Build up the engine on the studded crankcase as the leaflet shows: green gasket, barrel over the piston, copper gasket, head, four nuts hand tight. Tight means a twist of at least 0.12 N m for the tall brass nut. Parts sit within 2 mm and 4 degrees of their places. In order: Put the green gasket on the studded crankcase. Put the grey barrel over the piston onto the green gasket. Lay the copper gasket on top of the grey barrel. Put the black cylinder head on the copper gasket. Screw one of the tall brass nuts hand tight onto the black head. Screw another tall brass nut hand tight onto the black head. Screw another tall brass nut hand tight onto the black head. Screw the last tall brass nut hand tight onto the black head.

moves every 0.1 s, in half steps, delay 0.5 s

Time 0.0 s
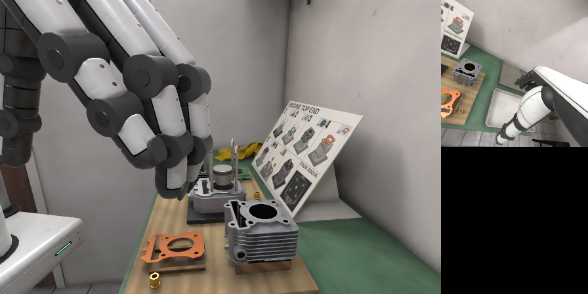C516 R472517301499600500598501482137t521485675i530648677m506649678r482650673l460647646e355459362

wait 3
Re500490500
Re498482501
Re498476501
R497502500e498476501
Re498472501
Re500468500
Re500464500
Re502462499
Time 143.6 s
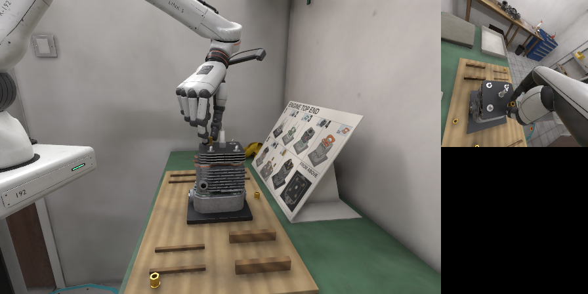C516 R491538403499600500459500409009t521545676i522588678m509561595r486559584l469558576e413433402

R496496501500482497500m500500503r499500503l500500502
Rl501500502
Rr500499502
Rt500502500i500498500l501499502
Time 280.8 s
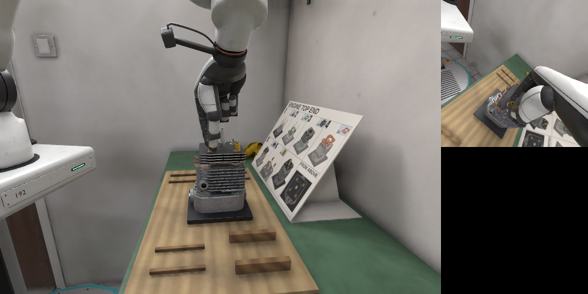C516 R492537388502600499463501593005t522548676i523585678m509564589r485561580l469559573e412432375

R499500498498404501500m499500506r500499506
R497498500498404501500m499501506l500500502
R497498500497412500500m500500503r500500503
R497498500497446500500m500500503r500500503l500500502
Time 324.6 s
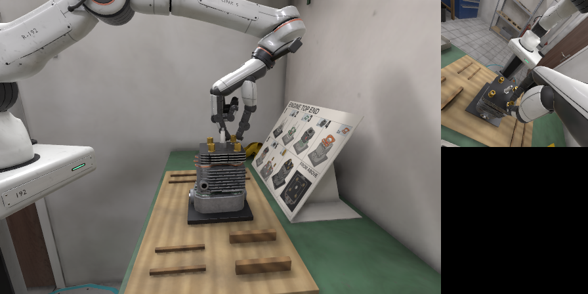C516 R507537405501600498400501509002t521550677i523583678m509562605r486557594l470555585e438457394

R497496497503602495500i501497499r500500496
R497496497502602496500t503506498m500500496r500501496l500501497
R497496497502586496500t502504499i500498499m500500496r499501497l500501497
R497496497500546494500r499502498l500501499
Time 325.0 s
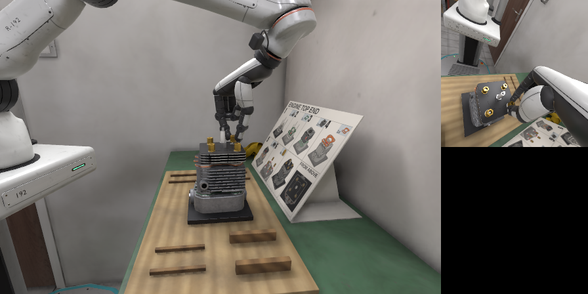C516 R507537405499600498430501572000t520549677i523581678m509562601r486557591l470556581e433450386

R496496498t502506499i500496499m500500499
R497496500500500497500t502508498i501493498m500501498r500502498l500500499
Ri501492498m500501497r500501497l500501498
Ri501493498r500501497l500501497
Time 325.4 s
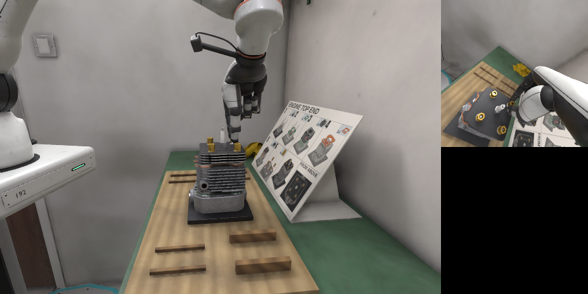C516 R507537405499600499502501600001t520550677i523582678m509562597r486557586l470557577e417434380

Rt501506498i501494498m500500498r499501498
Rt501505499i500496499l501500500
Rt501504499m500500502r500500501l501499502
R497496500m500499503r500499503l501499503
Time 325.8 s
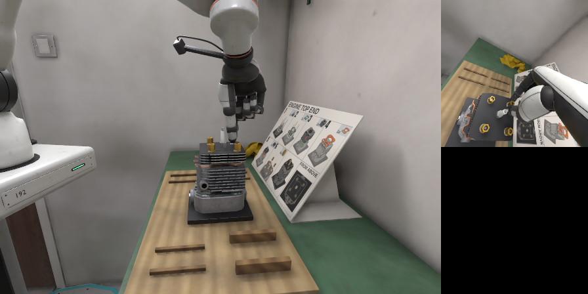C516 R507537405500600499522501598001t521551677i522582678m509563594r486559584l470558576e411430380

Rt501504499i500497499m500499504r500499503l501499503
Rt501503499i500498499m500499504r500499503l501499503
Rm500500504r500499503l501499503
Rt501502500i500499500
R497496500500490500500t500501500m500500499r500501500l500501500
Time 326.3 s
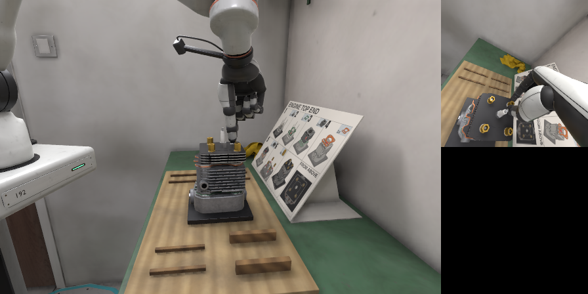C516 R507537405501600499522501598002t521550677i522582678m509563592r486560582l469558574e410430380

R497496500500474500500t500501500i500500501r500501498l500501498
R497498500500448500500t500499500i500501500
R496500501500420500500t500498500i500502500m500500499
R497502500498406501500t500497499i500503499
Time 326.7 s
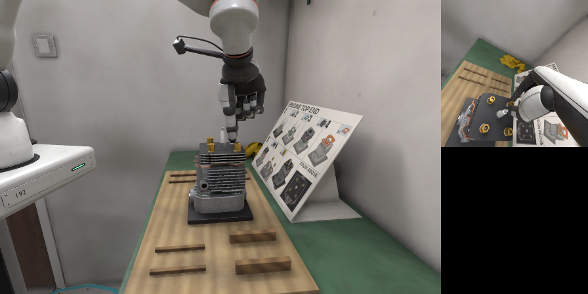C516 R507537405501600499522501598002t521550677i522583678m509562597r486558587l470557578e410430380

R497502500498402504500t500496500i499505500
R497500500498402504500t500496500
R499502498498402501500
R497502497498404501500t500499500m500500503r500499503l500500502
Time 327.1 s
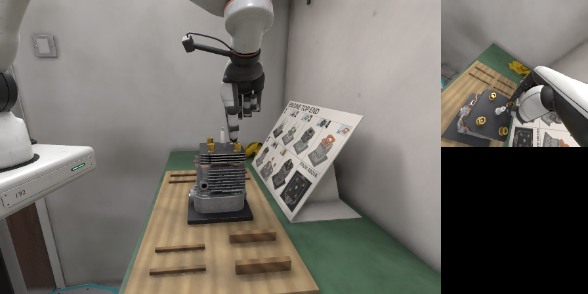C516 R506536405502600500484501599004t521548677i522583679m509562596r486559585l469558577e419436381

R497502497497402503500t500501500m499499507r500498504l501498504
R497502497495402504500m499500508r500497505l501498504
R497502497496402501500m499500506r500498504l501498504
R496500498496410501500r500500503
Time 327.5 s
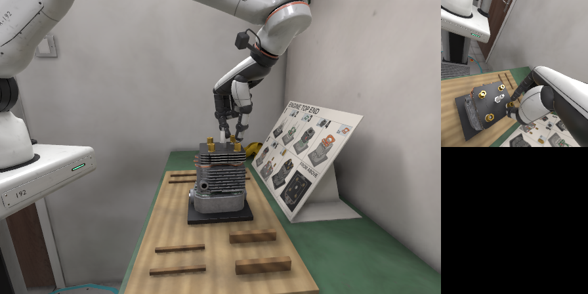C516 R507536405502600500422501562010t521543677i522587678m509562595r486559585l469558577e433450386

R496496498496420501500m500500502r500500503l500500503
R496496498497446500500r500501502
Rr500501502l500500502
R497498497497496500500
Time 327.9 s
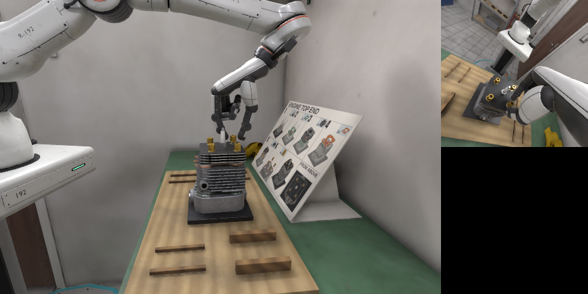C516 R507537405501600501400501493010t521544677i522588679m509562603r486556590l470556581e437457396

hold
hold
hold
hold
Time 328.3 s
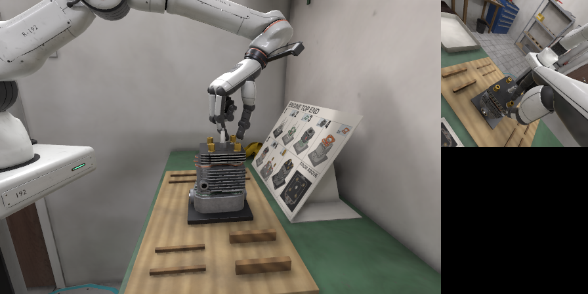C516 R506537405500600500411500455010t521544677i522588679m509562605r486557593l469555584e434454402

R497498497
R496500495
hold
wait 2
R499498498t501506500i501494500
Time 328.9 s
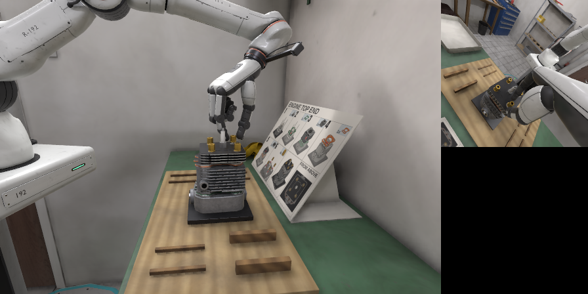C516 R506537405500600499411500455010t521544677i522588679m509562605r486557594l469555585e434454402

R499498498502504499500t501506499i501494499l501500499
R499498498502508499500t501516495i502484495m500500497r500500497l501501497
R497498497500518500500t502525491i504476491m500500495r500500496l501501496
R496498498500544500500t502522493i503480493r500500496
R497498500502572499500t503524492i504479492m500500495r500500496l501501496
R497498500503590500500t503523492i503481492m500500496r500500496
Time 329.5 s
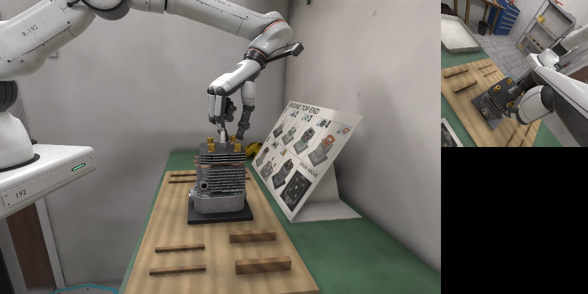C516 R506537405500600499411500455008t521545677i522587679m509562605r486557594l469555585e434454402

R497500500503596500500t503519494i503483494m500500496r500500496l501501497
R497498500503598500500t503516495i502487495m500500496r500501496l500501497
R497498500504598499500t502514496i502488496m500500496r500501496l500500497
R496498498504600499500t502512497i501491497m500500496r499501496l500501497
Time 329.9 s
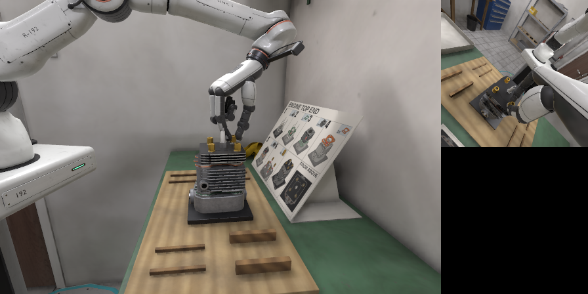C516 R506537405501600499404500472000t521550676i523580677m509562601r486557590l470556581e436456400

R496498498503598497500t502511497i501492497m500500496r499501496l500501497
R499498498503598497500t502510497i501493498m500501496
R499496498503598497500t502509497i501494498r500502498l500501498
R497496497502600496500m500501498l500501499
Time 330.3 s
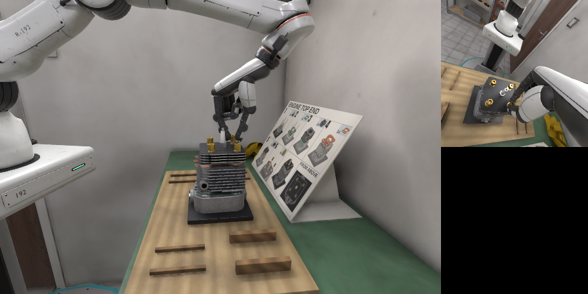C516 R506537405500600498408501540000t521551676i523580677m509562596r486558585l470557577e437456390

R497498497502592496500t502508498i501494498r500502499
R497498497502556496500t502509498i501493498
R497498497500518494500t502511497i501491497
Rt502510497i501490497
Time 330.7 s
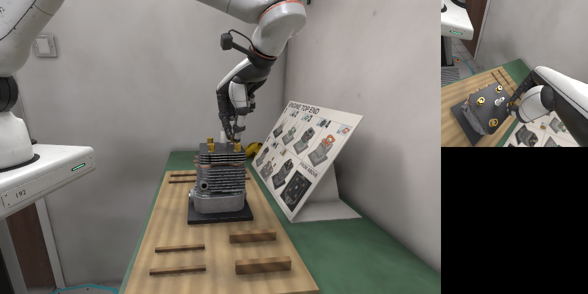C516 R507537405499600499469501595000t521550676i523581677m509563590r486559581l469559573e422439381

Rt501509497i501491497
R497498500500498500500t501506498i501493498
R497498500500488500500t500502499i500498499
R497498500500470500500t500499500i500501500
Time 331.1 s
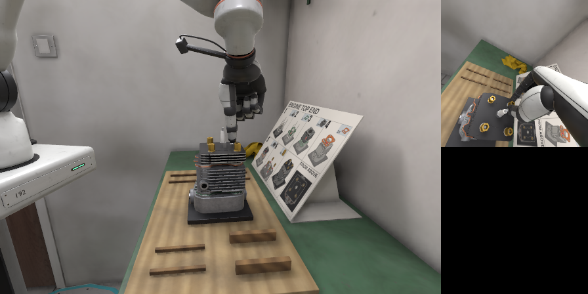C516 R507537405499600500522500598000t521551676i523581678m509564589r486560580l469560572e411430380

R497498500500440500500t500499500
R497498500500416500500t500498500i500502500
R497500500498404501500t500498500i500502500
R497500500498404501500t499497500i499504500
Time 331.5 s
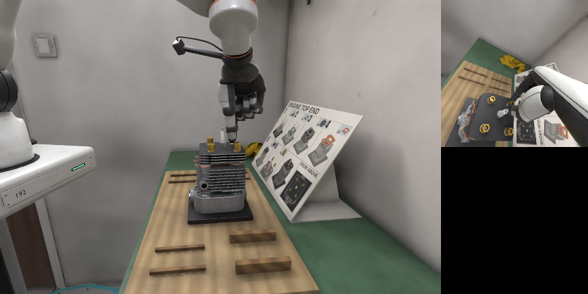C516 R507537405501600499520500598001t522551676i523582678m509564589r486561580l469560572e411430380

R497502500498402504500
R496502498498402504500i500502500
R497504497497402503500i500501500m500498507r500500504l501497504
R497502497496402501500m500499506r500498505l500498504
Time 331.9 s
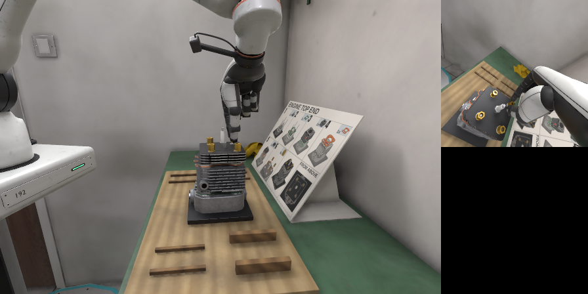C516 R507537405502600500471501596005t522548676i523584678m509564589r486561580l469560572e424440382

R497500500496402501500t500499500m500499511r500497510l501497508
R497500500496402501500r500499506l500499504
R497498497496412501500m499501506r500500505
R495498497496424501500m499500503r500500503l500500502
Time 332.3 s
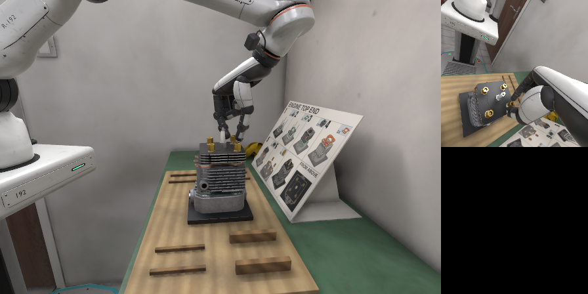C516 R506537405501600501414501552009t522546676i522587678m509564589r486561580l469560572e436454389

R496496498497454500500m500500503
Rm500500503r500500503l501500502
Rm500500503r500499502l501500502
R497498497r500499502l501500502
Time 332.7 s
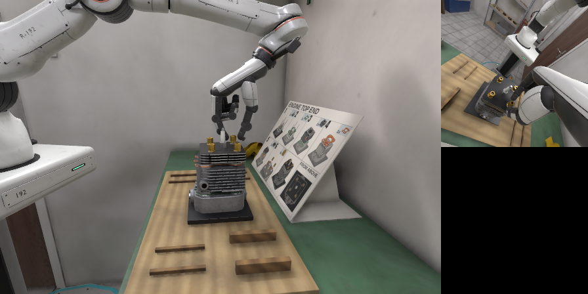C516 R507537405501600501402501481009t521545676i522588678m509562601r486558589l469556580e436456399

Rt500502500i500498500l500499503
Rt500504500i500496500
R499498498500502500500t500504500i500496500
R499498498500508500500t500504500i500496500
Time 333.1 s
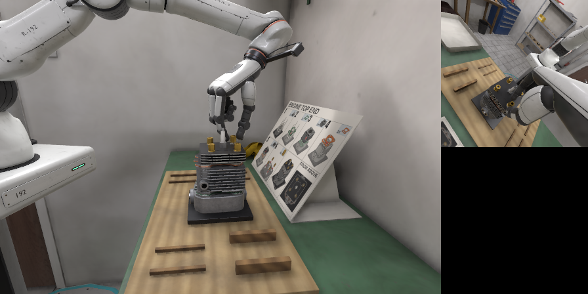C516 R506537405501600500411500455009t521545676i522588678m509562604r486558592l469556582e434454402

R497498497500518500500t500503499i500497499m500500499l501500499
R496500498500546500500t501512496i502488496m500500496r500501497l501501497
R497500500500572500500t502521493i503480493m500499495r500500496l501501496
R499500498503588500500t503524492i504479492m500500495r500500496l501501496
R496500498503596500500t503525491i504477490m500500495r500500496l501501496
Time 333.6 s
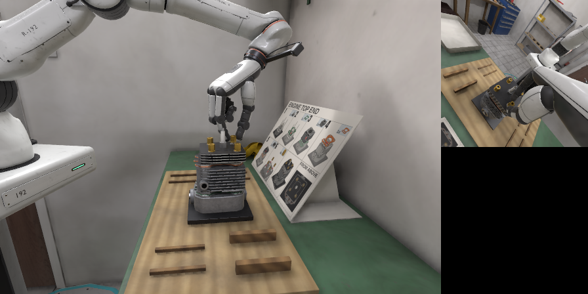C516 R507537405501600500410500456004t522548676i522584678m509562606r486557594l469555585e435455401

R496498498503600500500t503523492i504478491m500500496r499500496
R496498498503598500500t503521493i503481493m500500496r499500496l500501497
R496498498503600497500t503520493i503483493m500500496r500501496l500501497
R497498500503600497500t504519494i503484494m500500496r500501496l500501497
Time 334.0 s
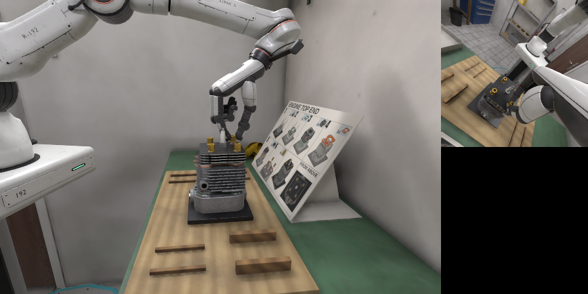C516 R507537405501600499401501487000t521551676i523581677m509562602r486557591l470556582e437458398

R497498497503598497500t504518494i503485494m500500496r500501496l500501497
R497496497503598497500t503517494i502486495m500500496r500501496l500501497
R497496497502598496500t503516495i502487495m500501496l500501497
R497498497502592496500r499502498
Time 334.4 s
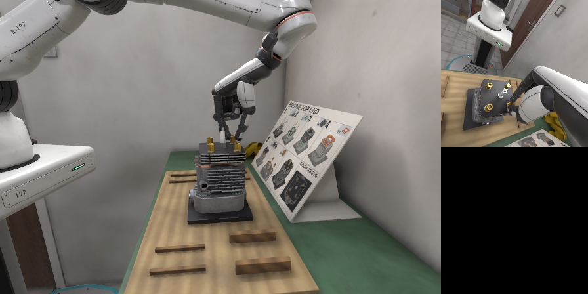C516 R506537405500600498423501564000t520551676i523580677m509562597r486557586l470557577e433449386

R496498495500556494500m500501498r499502499
hold
R496498498500502497500i502484495r500502499
hold
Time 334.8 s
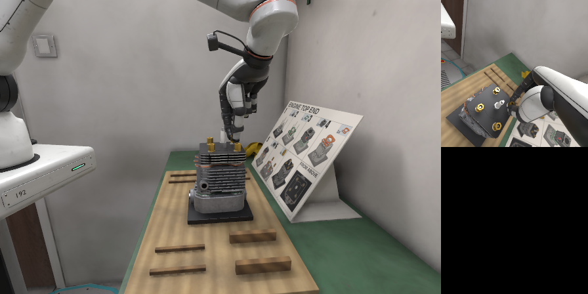C516 R507537405499600499478501598000t521551676i523580677m509562592r486558582l469559574e422439381

R497498500499498498500t503512496i502488496
R497498500499486498500t501504499i501496498r500499500
R497498500500470500500t500499500i500501500
R497498500500440500500t500499500i500501500
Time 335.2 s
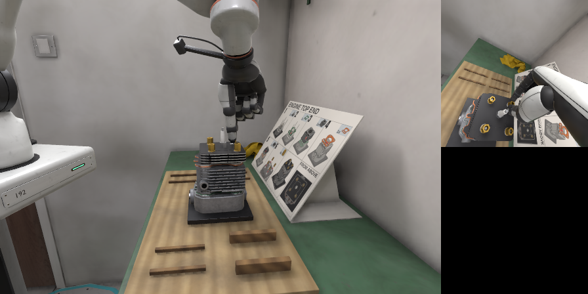C516 R507537405500600499522501597000t521552676i523581677m509564589r486560580l469559572e411430380

R496498501500416500500t500498500i500502500
R497500500500404503500t500498500i500502500
R497500500500402503500
R497502500500402503500i500501500
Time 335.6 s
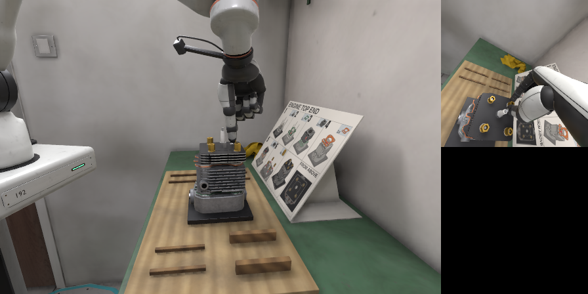C516 R507537405501600499518501598000t521551676i523581677m509564589r486561579l469559572e411430380

R497502500497404503500t499500499
R499502498497402503500
R499502498497402503500
R497502497496402501500t500499500i499501500m500500503r500499502l500499502
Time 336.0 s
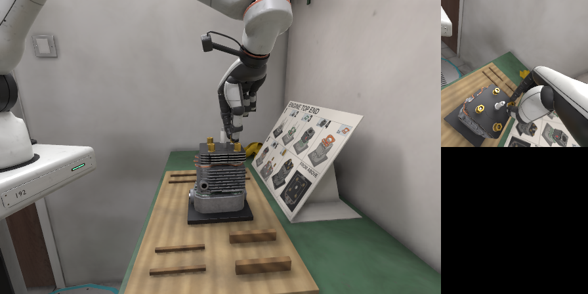C516 R506537405502600500463501593005t522548676i523584678m509564589r486560579l469559572e424440382

R497500497496402501500t500499501i499502500m500499507r500500505l501498505
R496498498496412501500t501498501i499502500m500499505r500499505l501496506
R496498498496424501500i499502500m500499510r500498510l501498507
R496496498497454500500m499500506
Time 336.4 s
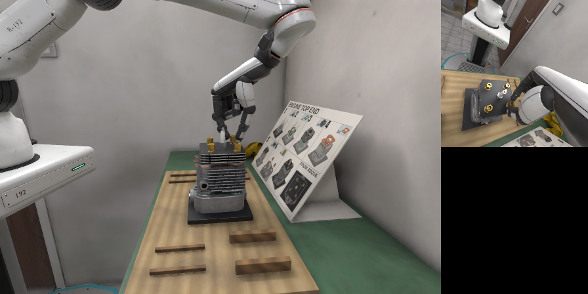C516 R506537405501600501410501543006t521547676i523585678m509564589r486560579l469559572e436454389

Rm499501506r500499507l500500504
Rm500500503
Rm500500503l501500503
Rt500502500i500499500m500499504r500500501
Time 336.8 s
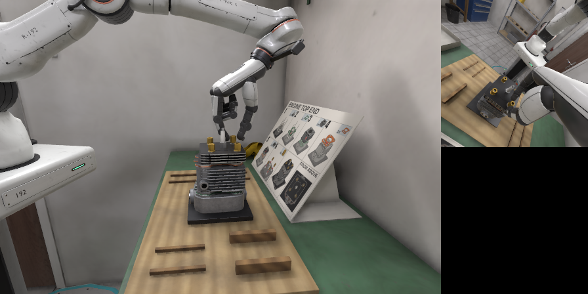C516 R507537405500600501403501474008t521546676i523587678m509563594r486559584l469557576e436457399

Rt499504500i500497500l501500502
R497498497500502500500
R499498498500508500500t500504500i500496500
R499500498500518500500t500499500i500496500
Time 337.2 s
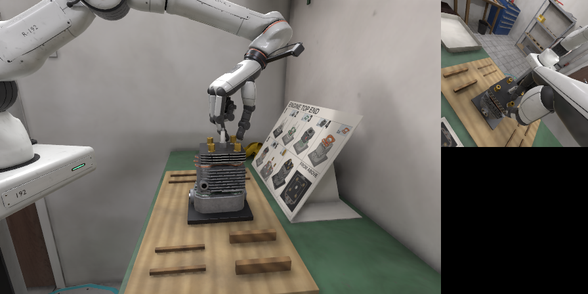C516 R506537405500600500411500455009t522545676i522588678m509563601r486557593l469556582e434454402

R497500500500546500500t501506498i501495498m500500499r500500499l500500499
R497500500502574499500t502516495i503485495m500500496r500500496l500500497
R496500498502590499500t503527491i504477491m500499495l501500496
R496498498503596500500t504529489i505473489m500500495r500500496l501501496
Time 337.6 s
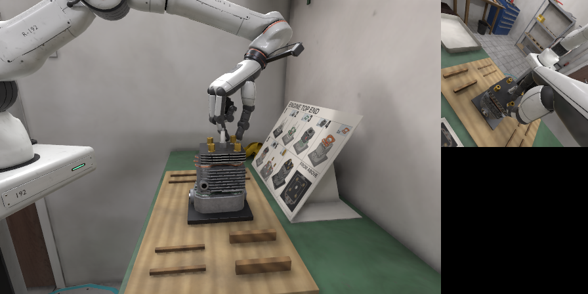C516 R506537405500600499410500456004t521548676i522586678m509561605r486557594l470556584e435455401

R496498498503598500500t504530489m500500495r500500496l501501496
R496498498503600500500t504528490i503476490m500500495r499500496
R495498497504598499500t506526491i500479491m500500496r499501496l500501497
R496496498503598497500t507524491i499482492m500500496r500501496l500501497
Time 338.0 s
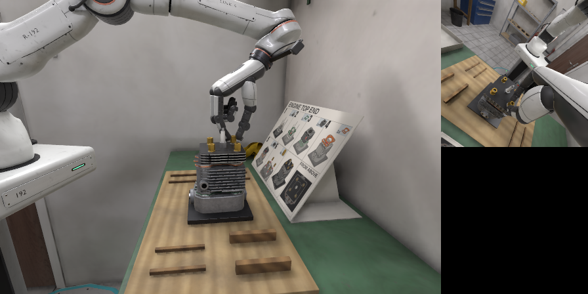C516 R507537405501600499401501487000t521551676i523582677m509562604r486557592l470556583e437458398

R499496498503598497500t507521493i502484494m500500496r500501496l500501497
R497496497503600497500t506519494i502486495m500500496r500501496l500501497
R497496497502598496500t504518494i502487495m500501496l500501497
R496496498500592494500t504517494i502487495r499502498l500501498
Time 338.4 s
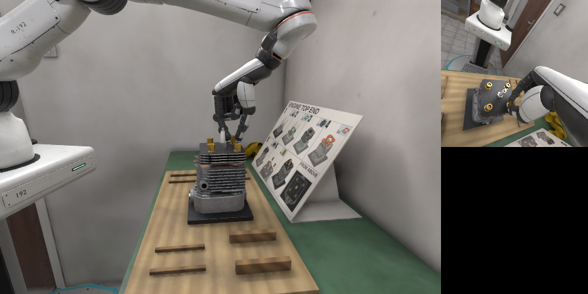C516 R507537405500600498418501557000t518551676i527579677m509562597r486557587l470557578e435453388

R495498497500556494500t503516495i501488496m500502498r499502498
R496496498502522496500i502488496l500501499
Rt503516495i502486495m500501499r500502499
R497498500
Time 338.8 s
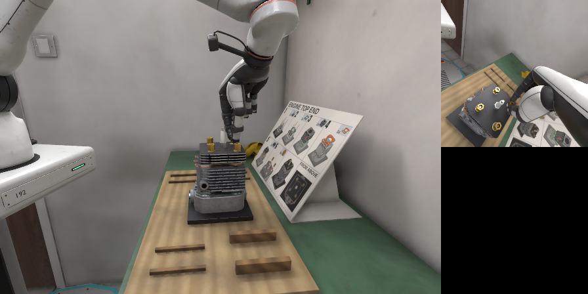C516 R507537405499600499488501599000t521551676i523581677m509562592r486558582l469558574e418435380

hold
hold
hold
R498496501
